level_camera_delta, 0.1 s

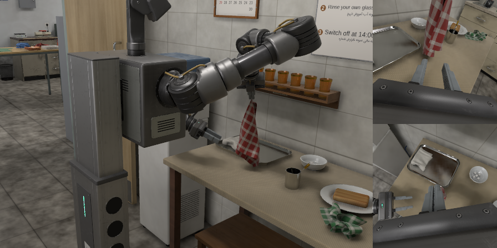R 279 351 1492, 20 79 58, 97 -10 -21, 1. L 148 554 1515, 88 40 -24, -27 0 -96, 34. Base. Camera 689, 1 31 95, 100 -2 0

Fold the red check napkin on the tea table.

R500500500500500500499 L500500500 B500500500
